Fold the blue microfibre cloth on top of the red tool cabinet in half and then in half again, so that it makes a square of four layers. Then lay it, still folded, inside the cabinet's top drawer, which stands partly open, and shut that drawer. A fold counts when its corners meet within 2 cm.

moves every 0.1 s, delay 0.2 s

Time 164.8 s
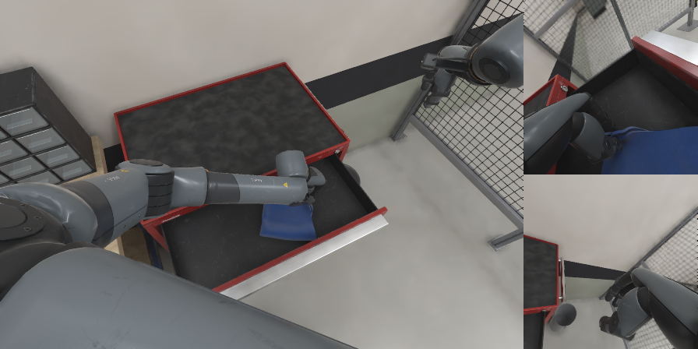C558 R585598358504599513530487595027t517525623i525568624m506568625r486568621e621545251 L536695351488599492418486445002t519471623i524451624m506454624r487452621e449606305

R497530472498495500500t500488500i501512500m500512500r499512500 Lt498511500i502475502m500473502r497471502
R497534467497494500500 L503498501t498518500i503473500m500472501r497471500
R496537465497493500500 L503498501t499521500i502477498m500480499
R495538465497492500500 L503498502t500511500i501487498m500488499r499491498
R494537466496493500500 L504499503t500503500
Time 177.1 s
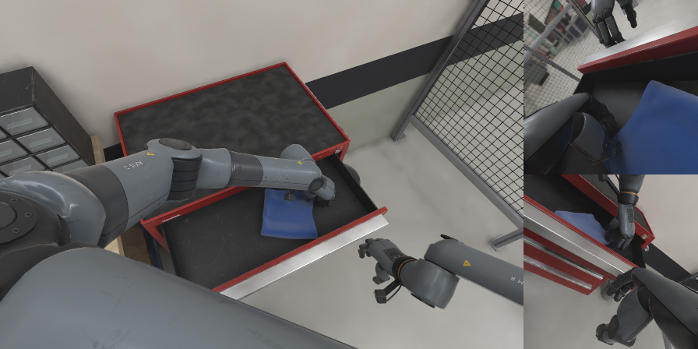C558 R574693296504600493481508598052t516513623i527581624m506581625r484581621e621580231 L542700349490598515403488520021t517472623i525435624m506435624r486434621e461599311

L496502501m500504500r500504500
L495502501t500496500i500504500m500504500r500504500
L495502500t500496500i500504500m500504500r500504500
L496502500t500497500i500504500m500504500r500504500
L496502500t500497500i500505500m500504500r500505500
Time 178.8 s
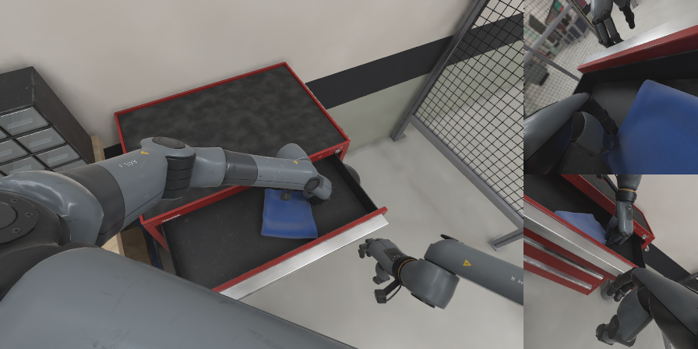C558 R574693296504600493481508598052t516513623i527581624m506581625r484581621e621580231 L540699349491598515403488520000t516462624i524448625m506449625r487452621e459599312

L499496500
L499494500
L499491501
L500490500
L500491500
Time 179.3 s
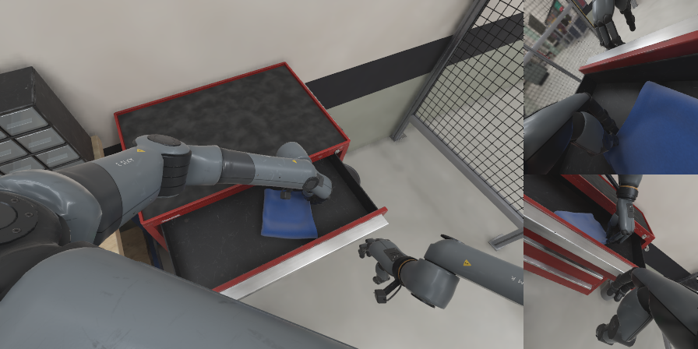C558 R574693296504600493481508598052t516513623i527581624m506581625r484581621e621580230 L539697349491598514403488520000t516462624i524448625m506449625r487452621e457598312

L500495500
L500498500
hold
L500500500
hold
L500503500
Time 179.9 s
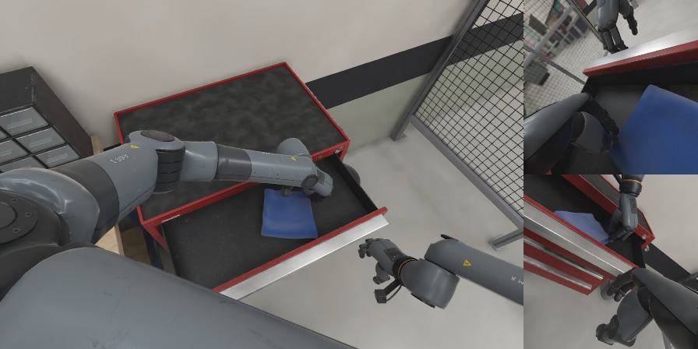C558 R574693296504600493481508598052t516513623i527581624m506581625r484581621e621580230 L539694349491598515403488520000t516462623i524448625m506450625r487452621e454597313

L501506500
L501508499
L501507500
L501504502
L501501503
R500500500 L501499505m500504498
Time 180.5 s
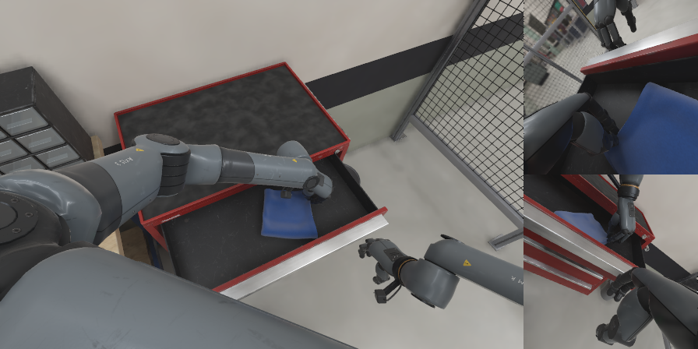C558 R574693296504600493481508598052t516513623i527581624m506581625r484581621e621580230 L540697349491599514403488520000t516461623i524448625m506450625r487452621e457598312

L500500506
L501500506
L501499505
L501497504
L500494502
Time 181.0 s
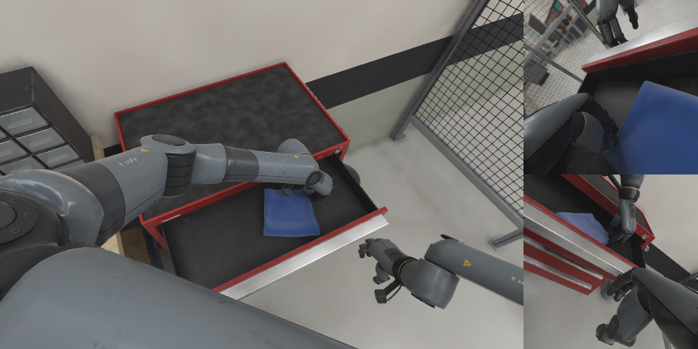C558 R575693296504600493481508598052t516513623i527581624m506581625r484581621e621580231 L540697352491599514403488520000t516461623i524448625m506449625r487452621e459598312

L500491501
L500489500
L500492500
hold
L500500500
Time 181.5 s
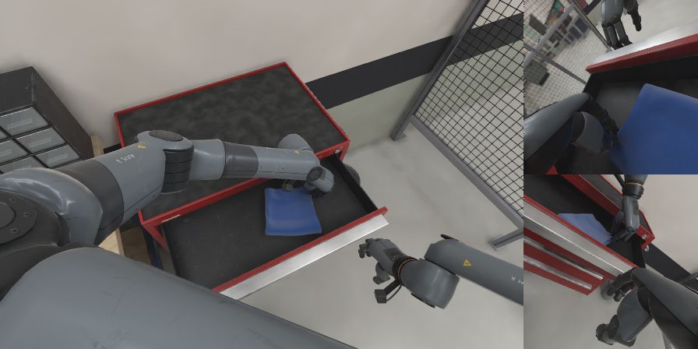C558 R574693296504600493481508598052t516513623i527581624m506581625r484581621e621580231 L541693353491598515403488520000t516461623i524448625m506449625r487452621e458597313

hold
Lt502487496i499509497
L500502500t502496498i500500499m500495500r499491502
L501504499t501515500i502482501m500481501r498479502
L502504499t501527500i503469501m500469501r497470500
L503502499t500528501i502476500m500476500
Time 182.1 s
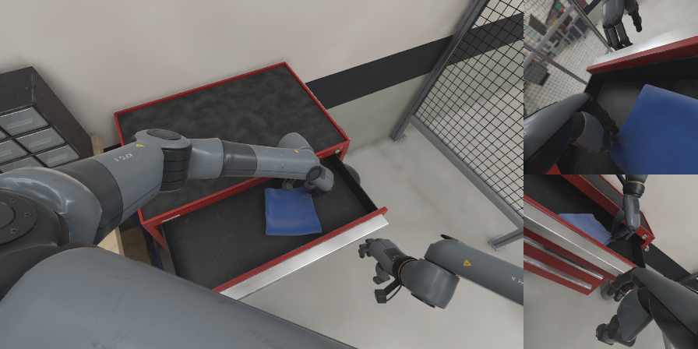C558 R575693296504600493481508598052t516513623i527581624m506581625r484581621e621580231 L541693353491598515403488520000t516461623i524447625m506447625r487448622e457597314

L503500500t500518500i502483498m500486499r499488499
L503499500m500493499r499491499
L503496499i500496499
L503493499i500499500
L502491499r500499500
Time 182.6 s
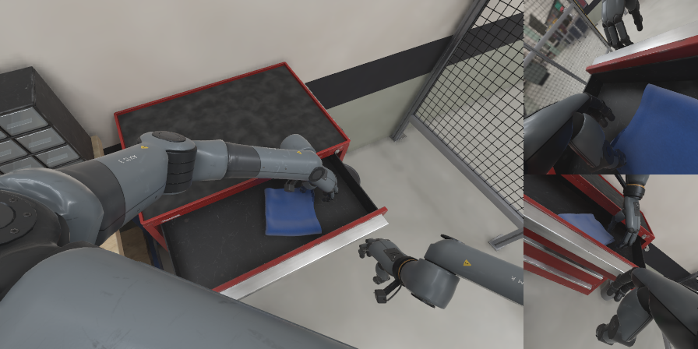C558 R574693296504600493481508598052t516513623i527581624m506581625r484581621e621580231 L542694353491599514403488520056t517490624i527417624m506418625r484419621e459597313

L502490500500499499500
L501490499498492497500
L500493498497486496500e485500501
L498495498496483496500
L499495498496483495500
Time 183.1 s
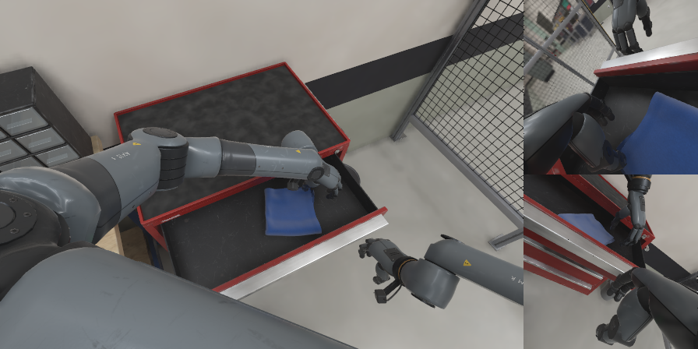C558 R574693296504600493481508598052t516513623i527581624m506581625r484581621e621580230 L543689352492599512401491512058t517491624i527416625m506416625r484416621e456596314

L499496498497483495500
L500496497497483495500
L500497497496482495500
L500499496496483495500
L501500494497483495500
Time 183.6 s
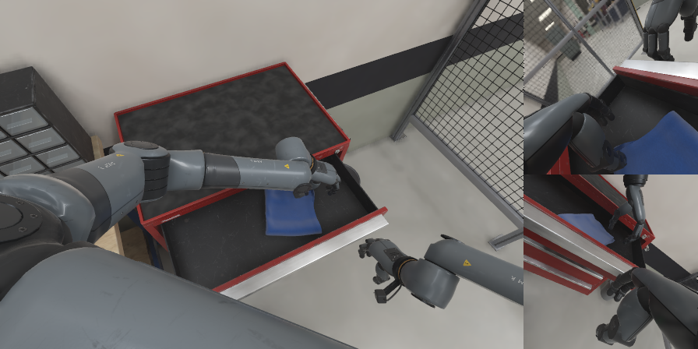C558 R574693296504600493481508598052t516513623i527581624m506581625r484581621e621580231 L543686351499600504402499480058t517491624i527416625m506416625r484416621e448600311

L501500494497483495500
L500501495497483495500
L500501494496483495500
L500502494496482495500
L501502494497483495500
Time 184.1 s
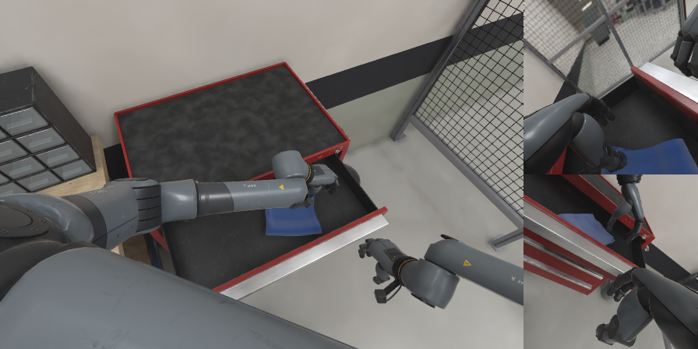C558 R575693296504600493481508598052t516513623i527581624m506581625r484581621e621580231 L544686348508600497414505449058t517491624i527416625m506416625r484416621e444610299

L500502493497483495500
L501501494497483495500
L501501494497482496500
L500501494497483496500e509510473
L500502493497483495500e505507481
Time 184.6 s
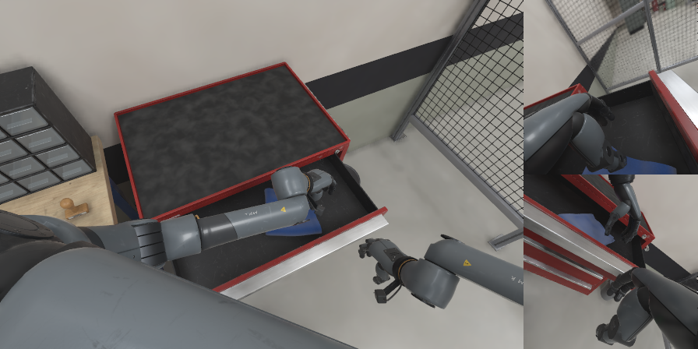C558 R575693296504600493481508598052t516513623i527581624m506581625r484581621e621580231 L544687345519598495436508424058t517491624i527416625m506416625r484416621e446619284

L501502494497484495500e502504488
L501501497498490497500e501502494
L500500498
hold
L500500500
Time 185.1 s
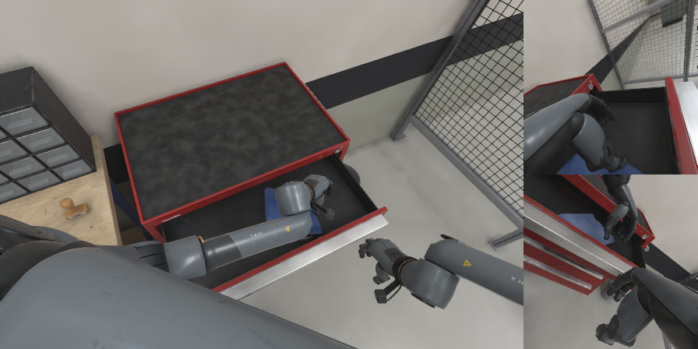C558 R575693296504600493481508598052t516513623i527581624m506581625r484581621e621580231 L545688342527596496458508410058t517491624i527416625m506416625r484416621e448623274

L500498501500501501500
L500490504501505503500
L498482507502510506500
L496480508502512508500
L496480509502513508500
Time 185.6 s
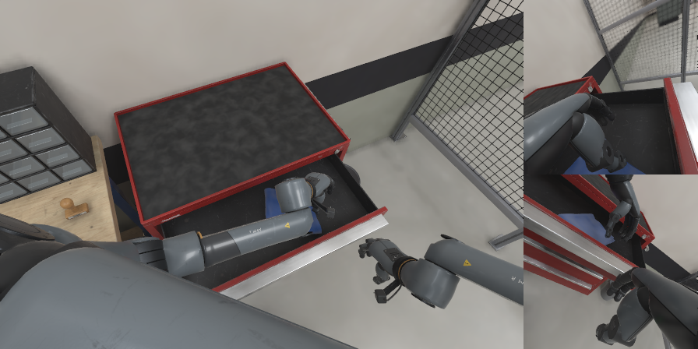C558 R574693296504600493481508598052t516513623i527581624m506581625r484581621e621580231 L544685343523597496453507412058t517491624i527417625m506416625r484416621e447622276

L495481510502513507500
L494481512501513507500
L493482514501512508500
L493484514502512508500
L493486513502512507500
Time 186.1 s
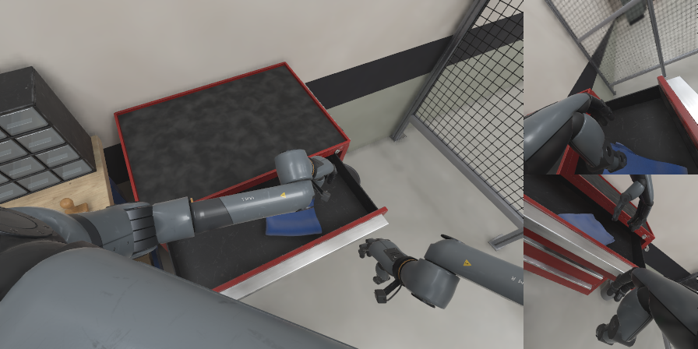C558 R575693296504600493481508598052t516513623i527581624m506581625r484581621e621580231 L541674349508600495432502426058t517491624i527417625m506416625r484416621e442616290

L493487512502510506500
L496491508501506504500
hold
hold
hold
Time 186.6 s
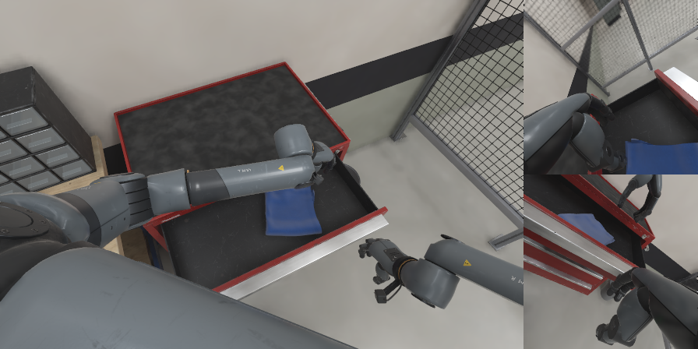C558 R575693296504600493481508598052t516513623i527581624m506581625r484581621e621580230 L538668354497600498421496439058t517491624i527417625m506416625r484416621e440609300

R500485500t500495500i500505500m500505500r500505500 L494492500
R500470500t500494500 L486483501500499499500
R498459502r500505500 L479476502500498499500
R494455506500501500500i500502500m500502500 L475472502500498499500e474490503
R485465520501505498500r500501500 L474471502500498500500
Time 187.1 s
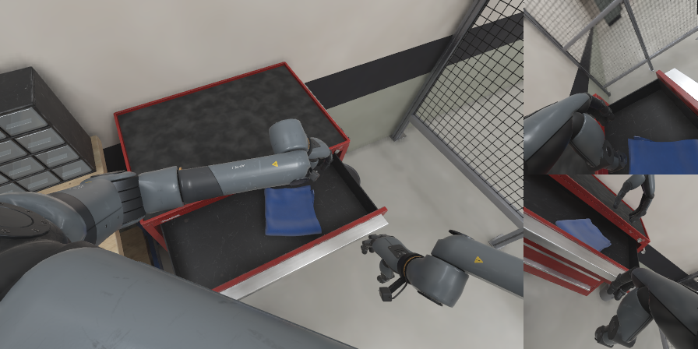C558 R574685296504600493482508598061t516508623i527585624m506586625r484585621e623576229 L534663354497600498422497438058t517491624i527417625m506416625r484416621e436608300

R476479534502508497500 L474473502500498500500
R471488541503509497500 L471480501500498500500
R470494542503509497500 L467487500
R469500542503509496500 L464489498500498499500
R468505541503509496500 L464490496500498499500
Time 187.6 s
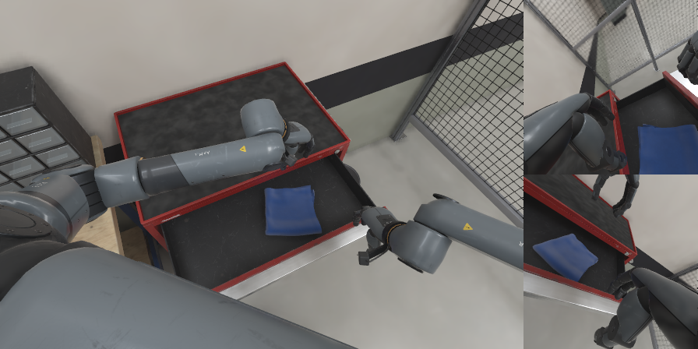C558 R564671311507600496494505600064t516507623i527586624m506587625r484587621e622575236 L519650355498600499424498435058t517491624i527417625m506416625r484416621e422603300

R468507541504509496500 L463491496500498500500
R470510539504509497500 L464491497
R475517535503507497500e464516533 L466492497500499500500
R480525530502504498500e466506535 L467492497500498500500
R487529521502502499500e472501528 L471493497
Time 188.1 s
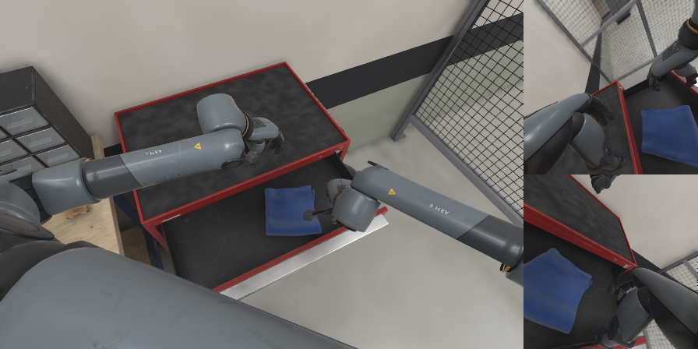C558 R548674333512599499511499599064t516507623i527587624m506587625r484587621e606590255 L499644353499600500426499433058t517491624i527417625m506416625r484416621e405596293

R493529515e476502520 L475494498500499500500
R496526511e480503514 L481494498500499500500
R497520507e484504509 L486496498500499500500
R499511504 L492498499
hold
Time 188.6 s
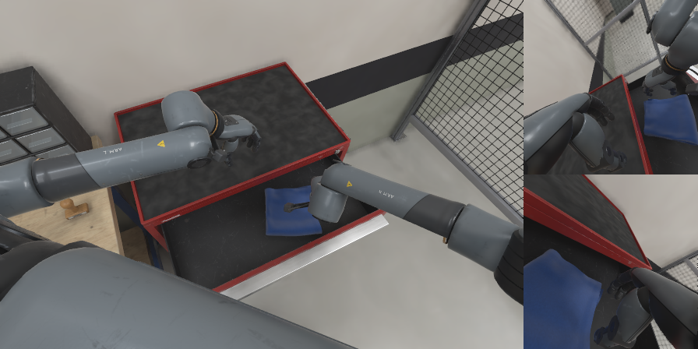C558 R542689343514599500514498599064t516507623i527587624m506587625r484587621e591592269 L486641352500600500428500431058t517491624i527417625m506416625r484416621e393587286

hold
hold
R500504500
R499510500500502500500
R498514499
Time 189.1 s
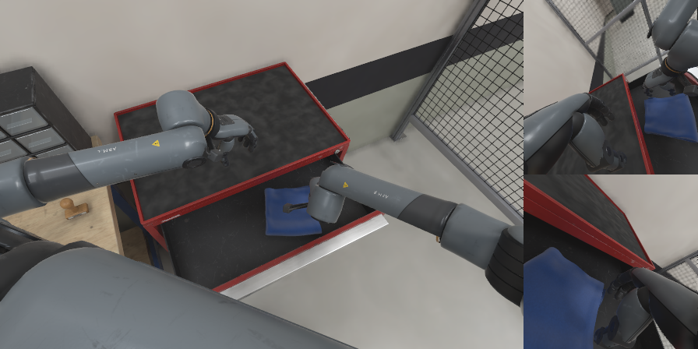C558 R542691344514599501514497599064t516507623i527587624m506587625r484587621e588593270 L484641352500600500428500431058t517491624i527417625m506416625r484416621e392585285

R499514500500501500500
R501513500
R500512500
R501510499
R500508499
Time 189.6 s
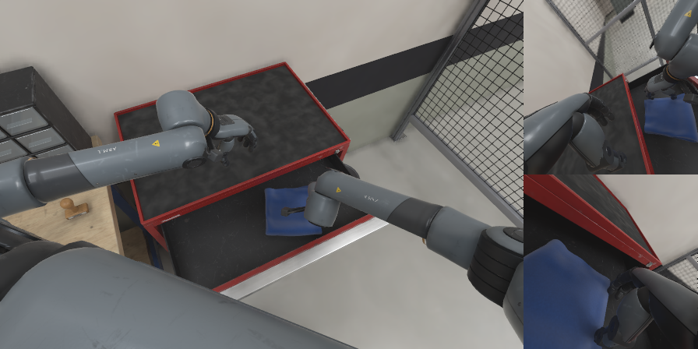C558 R541698343514599500515497599064t516507623i527587624m506587625r484587621e584595270 L484641352500600500428500431058t517491624i527417625m506416625r484416621e392585285

R500507500
Rt501500501
R501504499
R501503499t502501501
R501503499i500500501
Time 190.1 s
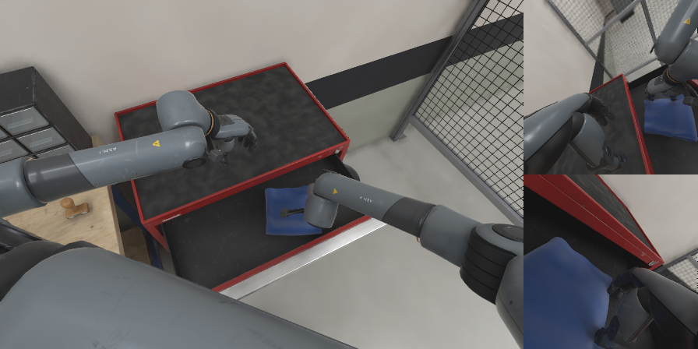C558 R541700344514599501516497599064t516506623i527586624m506587625r484587621e581596272 L484641352500600500428500431058t517491624i527417625m506416625r484416621e392585286

R500502499
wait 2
Ri500501500r500498500
Rt501498500i500502500m500501500r500501500
Rt501495500i500505500m500505500r500504500
Rt501493500i501507500m500507500r499507500
Rt501492500r499506500
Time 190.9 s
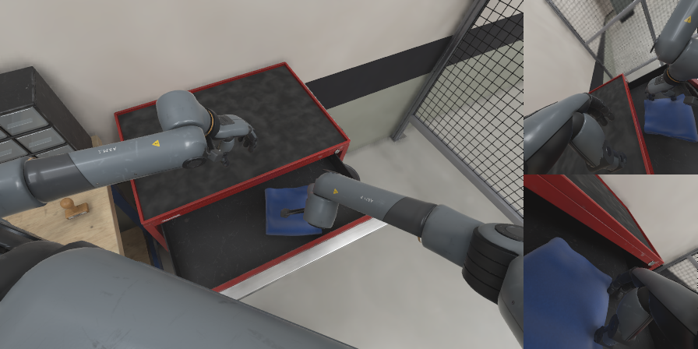C558 R541699344514599501516497599063t516507624i527587625m506587625r484586621e582595272 L484641352500600500428500431058t517491624i527417625m506416625r484416621e392585285

Rt501492499i501507499
Rt500491499i501507499
R500502499t500491499
Rt500492499i500505499
Rt501495499i500501500
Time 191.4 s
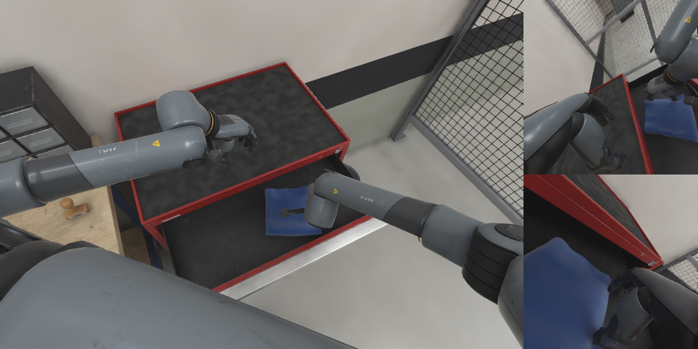C558 R541699344514599501516497599074t517503624i528593625m506594625r483593621e582595272 L484641352500600500428500431058t517491624i527417625m506416625r484416621e392585285

Rt501499500i500499500r500499500
Rt501506501i500495501m500498500r500495500
Rt501511502i499493501m500497500
Rt500512501m500497500 L500500500
Rm500498500r500498500
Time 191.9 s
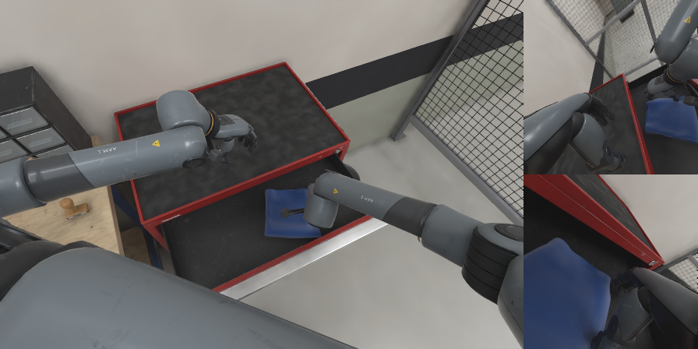C558 R541700344514599500516498599079t517498623i528594625m506593625r483591621e582595272 L484641352500600500428500431058t517491624i527417625m506416625r484416621e392585285

Rt501506500
Rt501502500m500499500r500497500
Rm500499500e498496504
R500499500500500500500m500498500e501499500
R501496500r500499500e504500498
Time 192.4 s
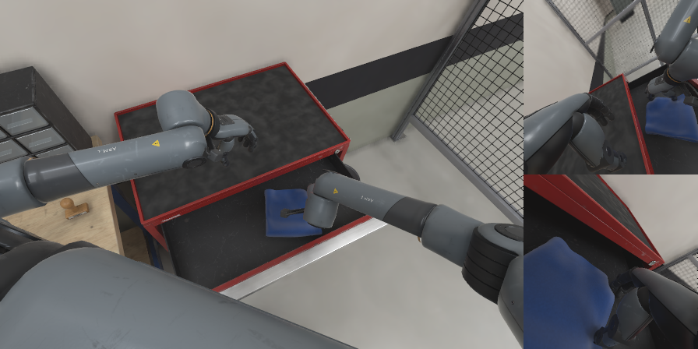C558 R541699343514599500516498599068t516505624i527590625m506590625r484587621e582595272 L484641352500600500428500431058t517491624i527417625m506416625r484416621e392585285

R502493500501500500500r500499500e506495502
R503488500t501500500e507487507
R503484500r500499500e508482509
R505481500t500499500e509479510
R505481500t500497499i500501499m500503500r499506500e509479509
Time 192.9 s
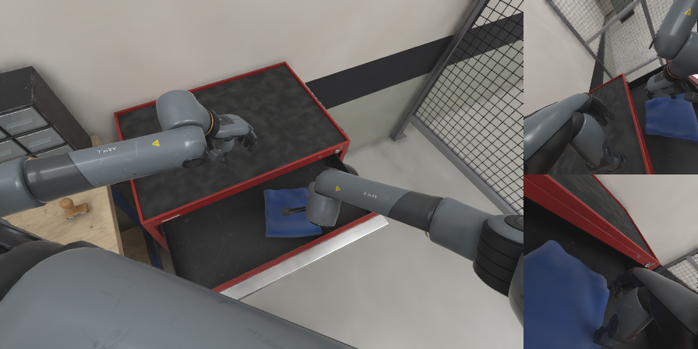C558 R542695343514599501515497599067t517506624i527589625m506589625r484585621e584592273 L484641352500600500428500431058t517491624i527417625m506416625r484416621e392585285

R505481500
R503487500m500502500
Ri500501500
hold
hold
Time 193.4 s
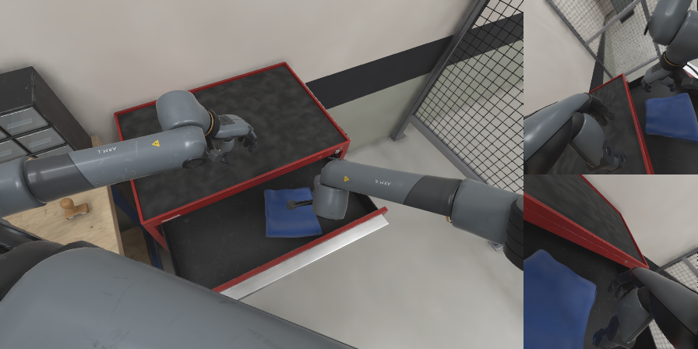C558 R544687343514599501515497599071t517503623i528590625m506591625r483591621e589583277 L484641352500600500428500431058t517491624i527417625m506416625r484416621e392585285

R502486497t500507500i500495500m500495500r500495500 L514504500501506502500t500494500i499506500m500506500r500505500
R505472493i499493500r501490500 L529508499501512503500t500489500i499511500m500511500r501511500
R510468489500499500500t500507500i500495500m500495500r500495500 L538509499502515504500t500488500i499512500m500512500r501512500
R513471483499498501500t500505500i500495500m500495500r500495500 L542511499502516505500t500499500i500501500m500501500r501506500
R518480475498496502500i500496500m500495500 L542513499502516505500t501496499i500502499m500501499r500504500
R521490468497493502500t500507500i500495500m500498500 L540515498503517504500t501500500i500502500m500503500
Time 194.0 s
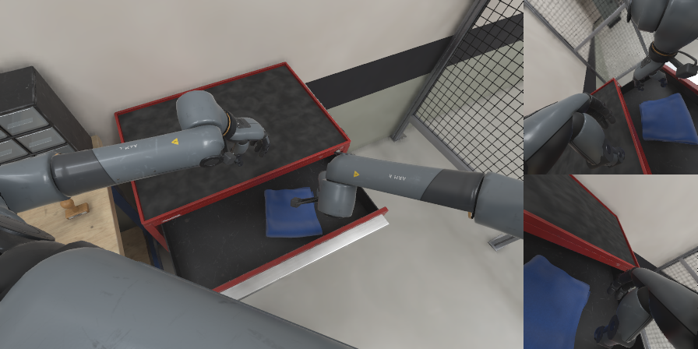C558 R546677341514599501515497599060t517509623i527585625m506586625r484584621e596576275 L494644352496600502419498442040t517482624i526426625m506425625r485426621e399589291

R523495464497492502500t500501500i500498500m500498500 L537519497503517504500t500496500i500504500
R524495463497492503500 L536522497502517505500t500501500i500499500m500499500
R524496463497492503500 L535524498502517505500t500494499i500502499m500501499
R524498464497492503500 L536524498502517504500t500498500i500501500m500501500
R523503465497492503500 L535524498502517504500t500498500i500501500m500502500
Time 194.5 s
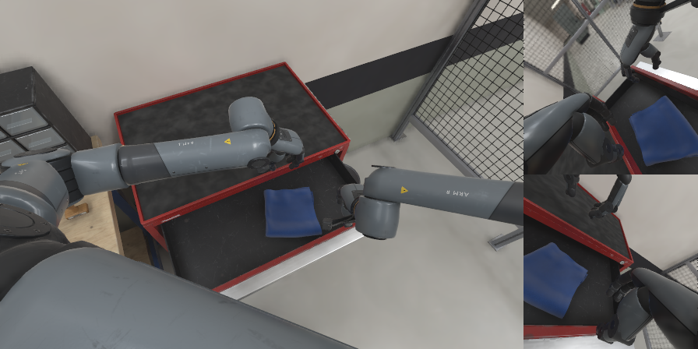C558 R557671324510600499503501600051t517514623i527580625m506582625r484582621e611565264 L515653351488599508405491470034t517479624i526429624m506428625r485429621e417596304

R522507464496493502500 L534524498503516504500t500494499i500503500m500503500
R521509463496493502500 L532526498503515504500t501488498i500506499m500504499
R521511465497492503500 L528530498502514503500t499500500i500499500m500501500
R516519473498494503500e508505477 L518536500501508502500t499505501i500498501m500499500
R510528482499496501500e503522481 L509541501
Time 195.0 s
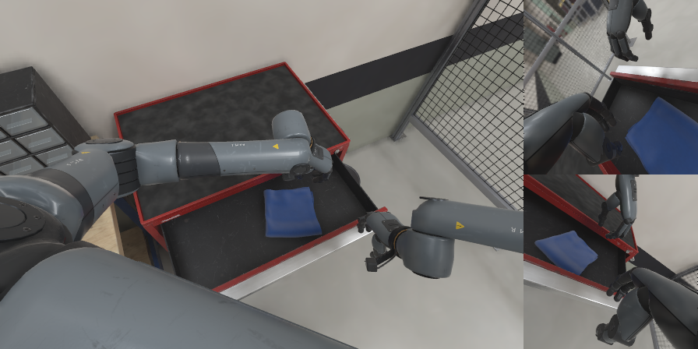C558 R569673304506600494488506599052t517513623i527581625m506581625r484582621e621558249 L534667351483597517402482500024t517472622i525432624m506431624r485429621e438598311

R505533492499498500500e499531486 L504539502
R500533499e496532491 L502534502500500499500
R499529501e494529494 L501529501
R499522501e495522494 L501522501
R500512500 L501512500
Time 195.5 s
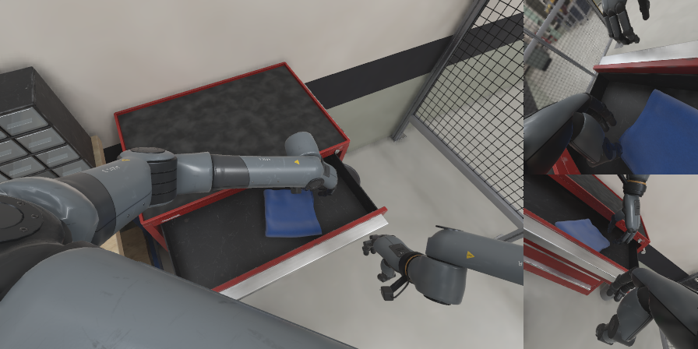C558 R575687296504600492481509598052t517513623i527581625m506581625r484582621e622569241 L540688352482597518402480507030t516476623i526430625m506430624r485429621e452603309

hold
hold
hold
L499500500
hold
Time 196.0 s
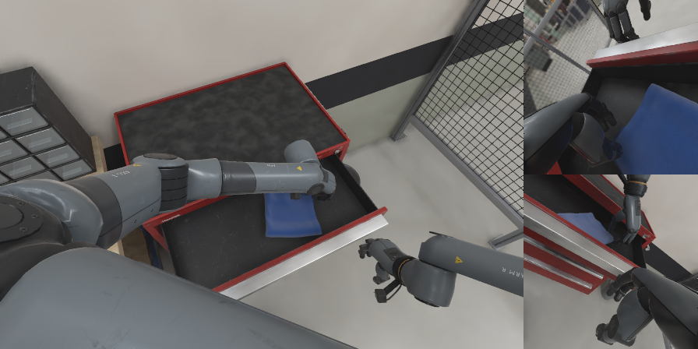C558 R575693296504600492481509598052t517513623i527581625m506581625r484582621e621575239 L540693352482597519402481507030t516476623i526430625m506430624r485429621e456604307

L500503500
L499507500
L498510500
L498510500
L499510500
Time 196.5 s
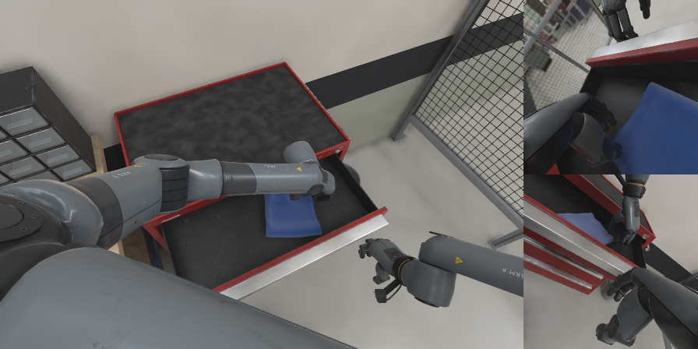C558 R575693296504600492481509598052t517513623i527581625m506581625r484582621e621575239 L540695352483597519402481507030t516476623i526430625m506430624r485429621e456604307

L500508500
L500506501
L500505501t501500500
L499505501
L498503501
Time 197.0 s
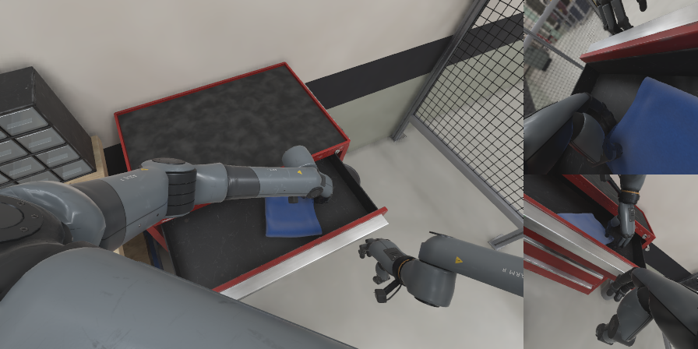C558 R575693296504600492481509598052t517513623i527581625m506581625r484582621e621575239 L540700352483597519402481507030t516477623i526431625m506430624r485429621e459605305

hold
Li500498500
L498502500i500497500
Lt501498500
hold
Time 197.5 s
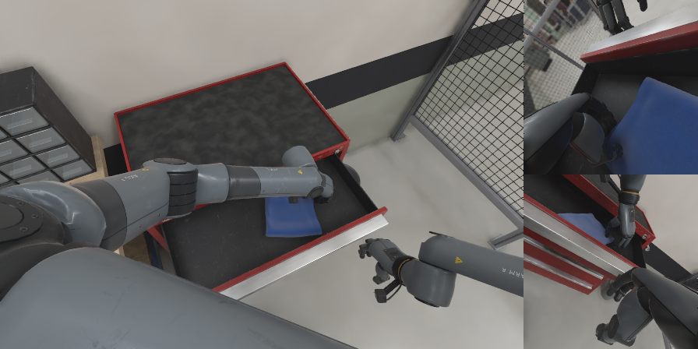C558 R575693296504600492481509598052t517513623i527581625m506581625r484582621e621575239 L540700352483597519402481507030t517477623i525431624m506430624r485429621e460605306

Li500498501
hold
L498502500t500495500i500503500m500504500r500506500
L496503500i500504500
L495502501i500505500m500504500r501506500
L495501501t500496500i500504500m500504500r501506500
L495501500500500499500t500496500i500504500m500504500r501506500
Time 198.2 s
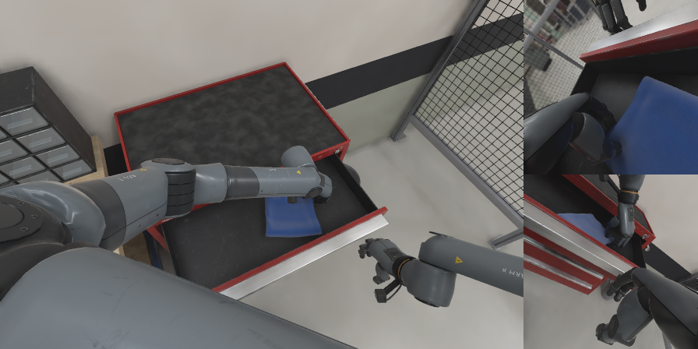C558 R575693296504600492481509598052t517513623i527581625m506581625r484582621e621575239 L539700352483597519402481507024t516473624i525433624m506433624r486435621e459605306

L495501500500500497500i500505500m500504500r501506500
L494501501500500496500t500497500m500504500r501506500
L494501501499501495500t500497500i500505500m500504500r501506500
L494501501499501494500t500497500i500505500m500505500r501506499
L496501501499500495500t500497500i500505500m500505500r501506499
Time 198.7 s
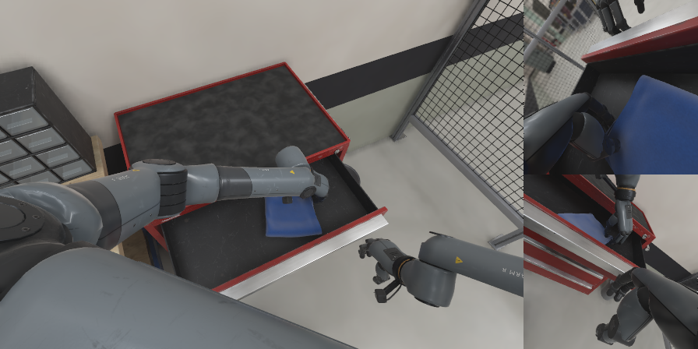C558 R575693296504600492481509598052t517513623i527581625m506581625r484582621e621575239 L537699352487597519401485508012t516467623i525439625m506439624r487443621e455606306

L496502501499500497500t500497500i499506500m500505500r501506500
L497503500500500498500t501496500i499506499m500505500
L498502500t501496500i499507499m500505500
Lt501499500i499507499m500506500
L498503500m500506500
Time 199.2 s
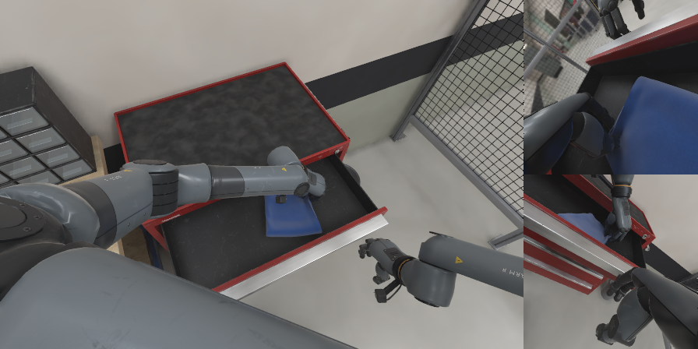C558 R575693296504600492481509598052t517513623i527581625m506581625r484582621e621575239 L536699353494598518401493508004t516465624i524445625m506445625r487452621e451606306

Lt500496499i500504499m500503499
Lt501489498i500506498m500503498
Lt502484496i499508497m500504497
Lt502481494i499509496m500505497
Lt502481494i499510496m500506497
hold
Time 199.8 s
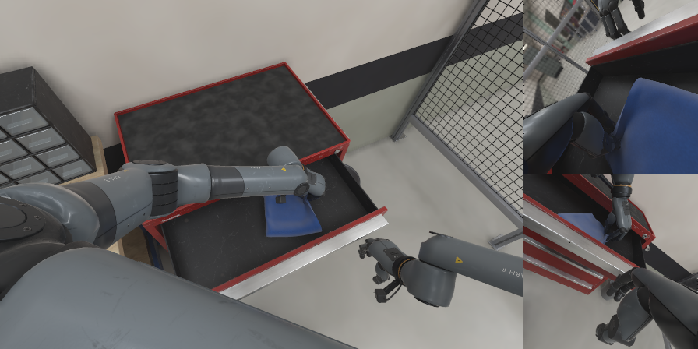C558 R575693296504600492481509598052t517513623i527581625m506581625r484582621e621575239 L536699353494598518401492508002t516467625i524449625m506448625r487452621e451606306

L500499500t502481494
L499496500
L498493500
L497488500
L497485499
L497485497
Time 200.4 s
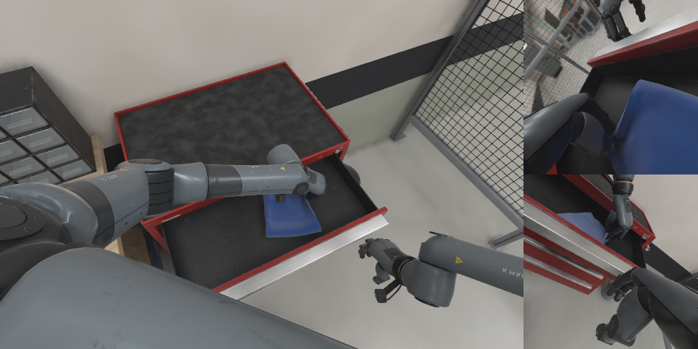C558 R575693296504600492481509598052t517513623i527581625m506581625r484582621e621575239 L536697352494598518401492508001t516467625i524450625m506448625r487452621e449605305

L497489498
hold
L500499500
hold
hold
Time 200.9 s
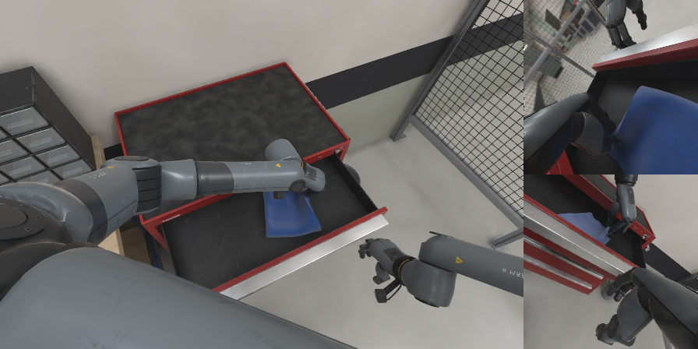C558 R575693296504600492481509598052t517513623i527581625m506581625r484582621e621575239 L535691352494598518401492508001t516467625i524450625m506449625r487452621e444604306

hold
L498495498
L497490497
L495488496
L494487495
